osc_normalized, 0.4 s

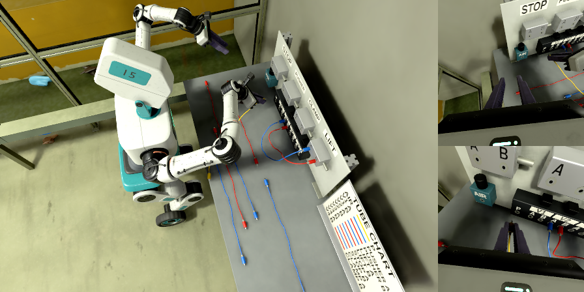R 582 41 959, 65 15 -74, 23 -97 0, 14. L 462 280 1098, 66 -10 -74, -15 -99 0, 34. Base. Camera 226 -708 2109, 8 44 -90, 97 -24 -3

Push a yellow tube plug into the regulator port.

[0.191, -0.009, -0.128, -0.001, 0.011, -0.303, 0.99, 0.000, 0.000, 0.000, 0.000, 0.000, 0.000, 0.47, 0.000, 0.000, 0.000]
